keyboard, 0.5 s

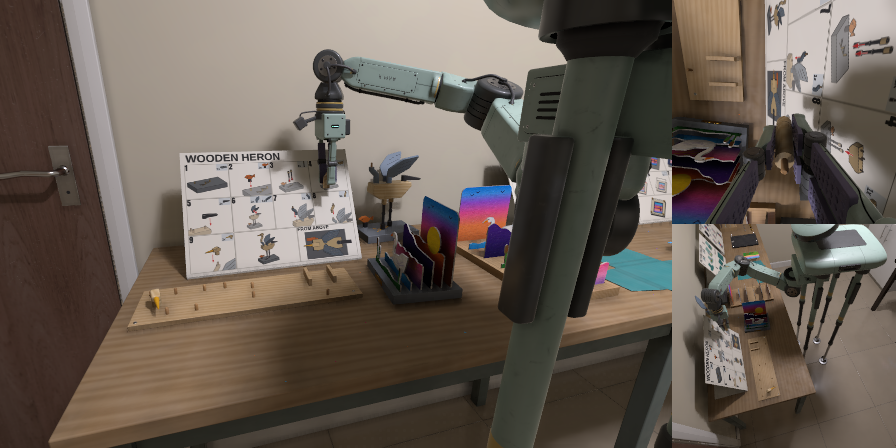R -15 153 857, 0 100 0, -31 0 95, 16. Base. Camera 364, 0 31 95, 100 -1 0

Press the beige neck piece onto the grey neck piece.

> d75 r36 w75 q1 x8
